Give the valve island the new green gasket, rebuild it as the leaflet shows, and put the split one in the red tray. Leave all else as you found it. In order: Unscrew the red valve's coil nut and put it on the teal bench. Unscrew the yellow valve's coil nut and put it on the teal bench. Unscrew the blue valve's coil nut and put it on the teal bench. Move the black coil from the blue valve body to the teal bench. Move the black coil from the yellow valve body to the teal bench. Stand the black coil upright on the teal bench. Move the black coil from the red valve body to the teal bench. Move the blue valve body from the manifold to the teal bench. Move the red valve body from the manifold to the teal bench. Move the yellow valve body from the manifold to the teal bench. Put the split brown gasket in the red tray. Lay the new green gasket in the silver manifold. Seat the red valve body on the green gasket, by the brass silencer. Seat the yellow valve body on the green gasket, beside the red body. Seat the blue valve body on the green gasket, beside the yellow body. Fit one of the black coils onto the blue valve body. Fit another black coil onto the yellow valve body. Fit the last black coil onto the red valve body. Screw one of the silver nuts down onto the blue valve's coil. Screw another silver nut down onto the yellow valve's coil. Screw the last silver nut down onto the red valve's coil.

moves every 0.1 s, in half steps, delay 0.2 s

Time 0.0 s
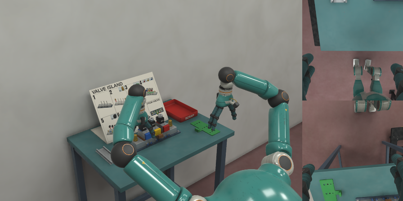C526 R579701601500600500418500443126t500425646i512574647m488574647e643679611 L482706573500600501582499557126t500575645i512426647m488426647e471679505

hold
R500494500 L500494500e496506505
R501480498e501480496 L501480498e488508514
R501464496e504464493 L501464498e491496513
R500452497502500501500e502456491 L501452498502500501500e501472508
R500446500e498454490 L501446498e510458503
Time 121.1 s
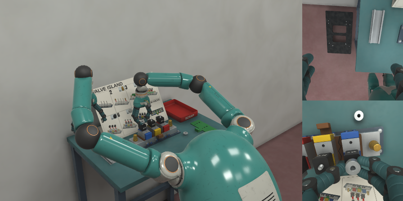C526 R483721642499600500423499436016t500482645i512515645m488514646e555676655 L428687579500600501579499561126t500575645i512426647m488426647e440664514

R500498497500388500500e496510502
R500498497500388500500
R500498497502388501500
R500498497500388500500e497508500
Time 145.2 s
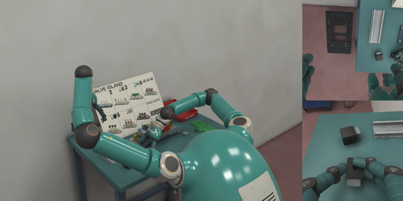C526 R482744603445570455437500578016t500483644i512508643m488523647e575703672 L428687579500600501579499561126t500575645i512426647m488426647e440664514

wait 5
Rt500509497m500486496
R500504500t500502499i500500501m500497499
Rt500499500i500501500m500501500
Rt500498500i500503500m500503500
Rt500497500i500505500m500503500
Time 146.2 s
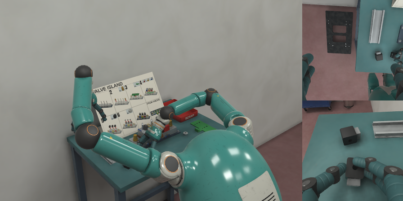C526 R482745603445570455437500578018t500481644i512508643m488524647e575703672 L428687579500600501579499561126t500575645i512426647m488426647e440664514

R500500500503498500500t500494500i500512502m500506500
R502488501507492501500t500484500i500524503m500513499
R503474503514486502500t500482500i500531503m500514499
R503464503520482504500t500486501i500520502m500509500
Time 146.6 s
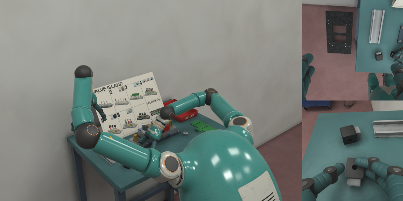C526 R482744603446572456435498576035t500474645i512520644m488531647e574702672 L428687579500600501579499561126t500575645i512426647m488426647e440664514

R503462500523478504500
R497466497523476504500m500501500
R491472492527470505500
R489482491538454511500
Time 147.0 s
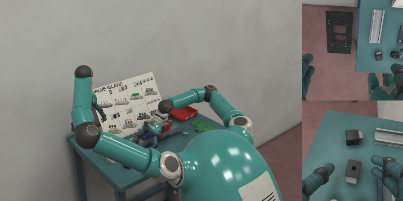C526 R482737603450576459426487566062t500460646i512539646m488540647e573697670 L428687579500600501579499561126t500575645i512426647m488426647e440664514

R489490491547438516500
R488496490551426517500e456482475
R485498487552418516500e450482470
R482500484551414515500e451482468
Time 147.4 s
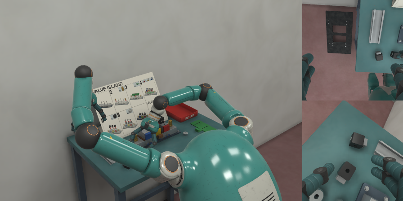C526 R480734602457583465410465526063t500460646i512539646m488540647e566693667 L428687579500600501579499561126t500575645i512426647m488426647e440664514

R480502483549412513500
R479502482545412512500
R479502482542410510500
R477504483542408507500
